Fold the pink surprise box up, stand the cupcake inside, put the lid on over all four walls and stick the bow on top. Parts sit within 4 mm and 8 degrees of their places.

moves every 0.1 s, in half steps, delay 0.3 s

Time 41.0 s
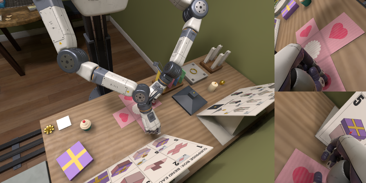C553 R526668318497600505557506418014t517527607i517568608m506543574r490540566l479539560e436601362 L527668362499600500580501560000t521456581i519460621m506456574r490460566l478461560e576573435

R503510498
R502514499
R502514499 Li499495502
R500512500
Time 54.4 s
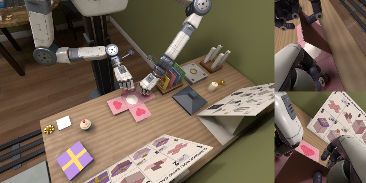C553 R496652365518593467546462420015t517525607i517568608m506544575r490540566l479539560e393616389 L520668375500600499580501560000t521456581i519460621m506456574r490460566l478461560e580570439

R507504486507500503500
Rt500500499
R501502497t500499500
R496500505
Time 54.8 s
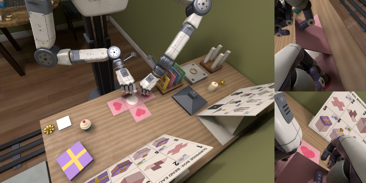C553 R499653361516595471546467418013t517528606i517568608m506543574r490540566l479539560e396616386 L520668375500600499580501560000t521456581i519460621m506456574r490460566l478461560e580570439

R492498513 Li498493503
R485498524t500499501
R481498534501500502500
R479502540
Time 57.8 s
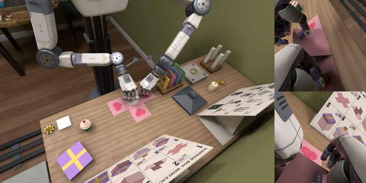C553 R502657356514595473547469417014t517526606i517568608m506543574r490540566l479539560e399616384 L520668375500600499580501560000t521456581i519460621m506456574r490460566l478461560e580570439

R489486519 Li498494503
R484482530 Li499494503
R479484538e482500512 Li499495502
R475486543
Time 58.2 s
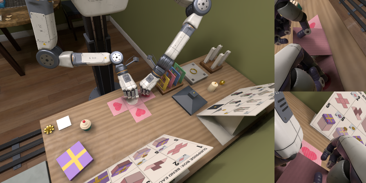C553 R501656357515595473547469417014t517526606i517568608m506543574r490540566l479539560e399616384 L520668375500600499580501560000t521456581i519460621m506456574r490460566l478461560e580570439

R474492544
R476500544
R479504538 Li499495502
R483506533 Li499496502
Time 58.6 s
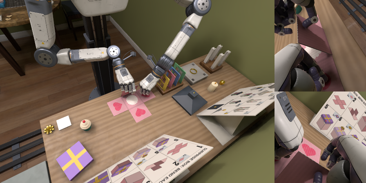C553 R497653364515595473547469417014t517526606i517568608m506543574r490540566l479539560e395616387 L519668375500600499580501560000t521456581i519460620m506456574r490460566l478461560e580570439

R486508526
R490508521e492498505
R493506512 Li499497502
R498504504 Li499498501
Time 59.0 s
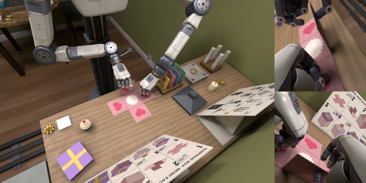C553 R493654371515595473547469417014t517526606i517568608m506543574r490540566l479539560e392616391 L519668375500600499580501560000t521456581i519460620m506456574r490460566l478461560e580570439

Li499499501
hold
hold
R499492506
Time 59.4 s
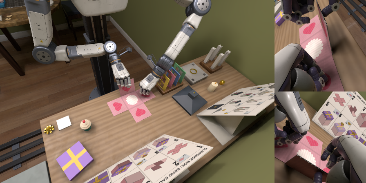C553 R492655374515595473547469417014t517526606i517568608m506543574r490540566l479539560e390616392 L519668375500600499580501560000t521456581i519461620m506456574r490460566l478461560e580570439

R497484509
R494478513 Li499497501
R493476512
R494476509
R497480507 Li499497502
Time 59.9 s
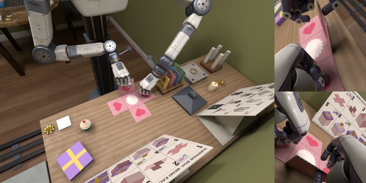C553 R491653375515595473547469417014t517526606i517568608m506543574r490540566l479539560e390616393 L519668375499600499580501560000t521456581i519462620m506456574r490460566l478461560e580570439

R499488503
hold
R500500500
hold
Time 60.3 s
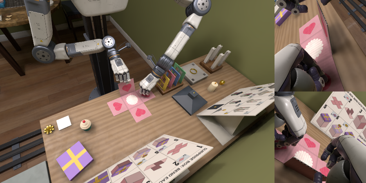C553 R490649376515595473547469417014t517526606i517568608m506543574r490540566l479539560e389616394 L519668375499600499580501560000t521456581i519461620m506456574r490460566l478461560e580570439

Li499496502
R499508498 Li499495502
R498522497499500498500
R498532494 Li499494502
R502530492
R506516487 Li499494503
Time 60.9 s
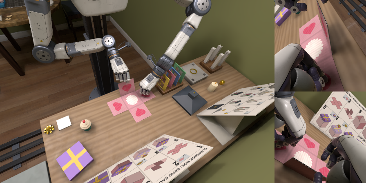C553 R490648377515595473547469417014t517526606i517568608m506543574r490540566l479539560e389616394 L519668375500600499580501560000t521456581i519461621m506456574r490460566l478461560e580570439

R510502482
R513492477e512500482
R519488471 Li499495502
R524488463
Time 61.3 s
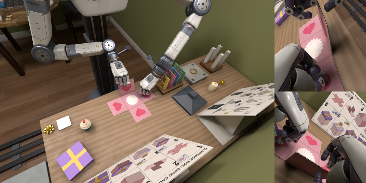C553 R490654375515595472547469417014t517526606i517568608m506543574r490540566l479539560e389616394 L519668375500600499580501560000t521456581i519461620m506456574r490460566l478461560e580570439

R524490460 Li499494502
R524494460
R524498463 Li499495503
R521502467e519498478
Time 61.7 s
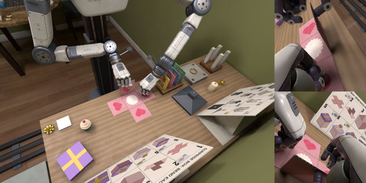C553 R493652370515595473547469417014t517526606i517568608m506543574r490540566l479539560e392616390 L519668375500600499580501560000t521456581i519461620m506456574r490460566l478461560e580570439

R515504471 Li499496502
R508504480
hold
R500500500
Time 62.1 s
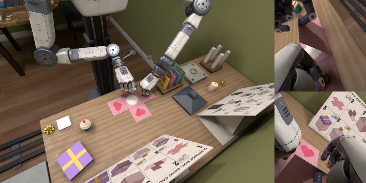C553 R498651363515595473547469417014t517526606i517568608m506543574r490540566l479539560e396616387 L519668375500600499580501560000t521456581i519461621m506456574r490460566l478461560e580570439

R495498511
R490496518
R487496523 Li499496502
R487498523
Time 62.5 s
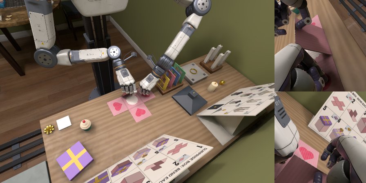C553 R499652360515595473547469417014t517526606i517568608m506543574r490540566l479539560e396616385 L519668375500600499580501560000t521456581i519461620m506456574r490460566l478461560e580570439

R488500522
R492502517 Li499497502
R493502514
R495502511
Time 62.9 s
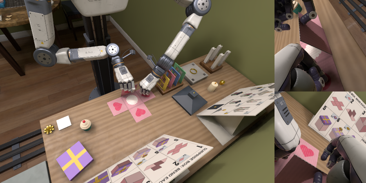C553 R496651364515595473547469417014t517526606i517568608m506543574r490540566l479539560e394616387 L519668375500600499580501560000t521456581i519461620m506456574r490460566l478461560e580570439

R498502504
Li499496502
Li499495502
hold
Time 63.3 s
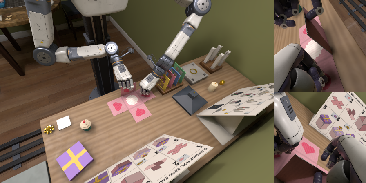C553 R495651367515595473547469417014t517526606i517568608m506543574r490540566l479539560e393616389 L519668375500600499580501560000t521456581i519461620m506456574r490460566l478461560e580570439

R502498499 Li499494502
R502492499
R500484500
R498478501e501498494
R497476502
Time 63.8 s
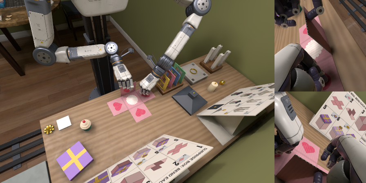C553 R495651367515595473547469417014t517526606i517568608m506543574r490540566l479539560e393616389 L519668375500600499580501560000t521456581i519461620m506456574r490460566l478461560e580570439

R499476503 Li499496502
R499482503
R502488503 Li499497502
R501496502
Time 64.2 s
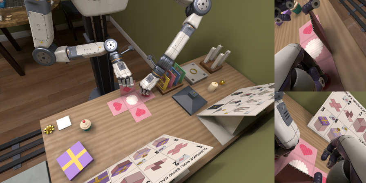C553 R494647368515595472547468417014t517526606i517568608m506543574r490540566l479539560e393616389 L519668375500600499580501560000t521456581i519460620m506456574r490460566l478461560e580570439

Li499497502
hold
hold
R488510525
R476520547502502499500e478502524
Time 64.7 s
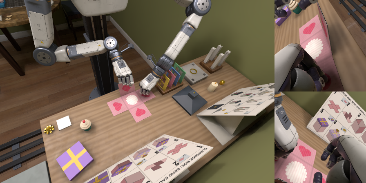C553 R494645368515595472547469417014t517526606i517568608m506543574r490540566l479539560e393616389 L519668375500600499580501560000t521456581i519461620m506456574r490460566l478461560e580570439

R471532555 Li499495502
R478536539
R490542518 Li499494502
R502536496
R511520481
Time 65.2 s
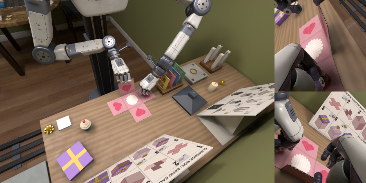C553 R491648375516595473546469417014t517526606i517568608m506543574r490540566l479539560e390616392 L519668375500600499580501560000t521456581i519461620m506456574r490460566l478461560e580570439

R515502471 Li499496502
R521490462
R525488455e524498470
R530494451 Li499497502
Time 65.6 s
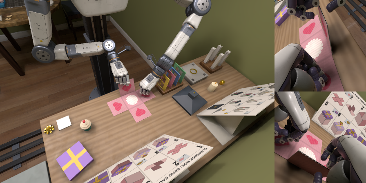C553 R490654376515595473546469417014t517526606i517568608m506543574r490540566l479539560e389616394 L519668375500600499580501560000t521456581i519460620m506456574r490460566l478461560e580570439

R532502450 Li499498502
R530510451 Li499498501
R526516452 L501508504
R521522455 Li499497501
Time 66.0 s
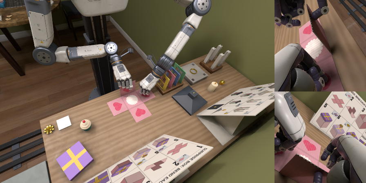C553 R495653368515595473546469417014t517526606i517568608m506543574r490540566l479539560e393616389 L519668375500600499580501560000t521456581i519461620m506456574r490460566l478461560e580570439

R518528462
R516530470
R512528475e513498484
R510522482
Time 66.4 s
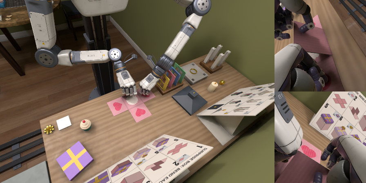C553 R500656359515595473546469417014t517526606i517568608m506543574r490540566l479539560e397616385 L519668375499600499580501560000t521456581i519461620m506456574r490460566l478461560e580570439

R507516486
R506512491
R504508495 Li499498501
R502504496
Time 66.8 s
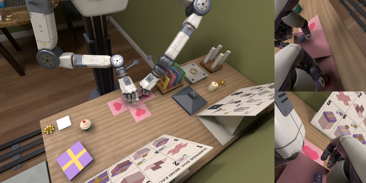C553 R502661354515595473546469417014t517526606i517568608m506543574r490540566l479539560e400616383 L519668375499600499580501560000t521456581i519461620m506456574r490460566l478461560e580570439

hold
hold
Li500499501
hold
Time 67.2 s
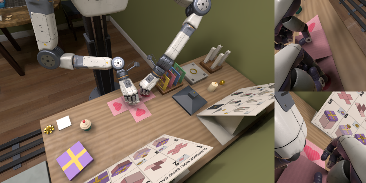C553 R503662352515595473546469417014t517526606i517568608m506543574r490540566l479539560e401616383 L519668375499600499580501560000t521456581i519461620m506456574r490460566l478461560e580570439

hold
R499494503
R497486507 Li499498501
R492474513
R489466519 Li499497501
R486464526
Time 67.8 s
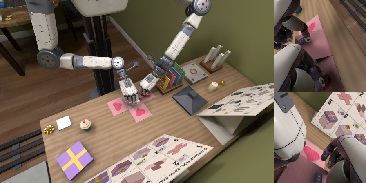C553 R503662353516595473546469417014t517526606i517568608m506543574r490540566l479539560e401616382 L519668375499600499580501560000t521456581i519462620m506456574r490460566l478461560e580570439

R482464531 Li499496502
R478470536
R477474541e480500513
R479478540
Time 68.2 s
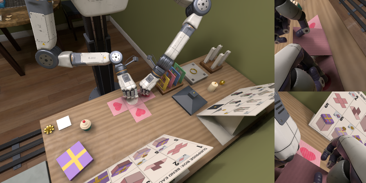C553 R501655357516595473546469417014t517526606i517568608m506543574r490540566l479539560e398616384 L519668375499600499580501560000t521456581i519461620m506456574r490460566l478461560e580570439

R479480538
R483482533
R484480527 Li499496502
R490480518
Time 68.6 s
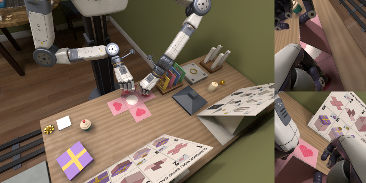C553 R496650364516595473546469417014t517526606i517568608m506543574r490540566l479539560e394616386 L519668375499600499580501560000t521456581i519461620m506456574r490460566l478461560e580570439

R497482509 Li499495502
hold
hold
hold
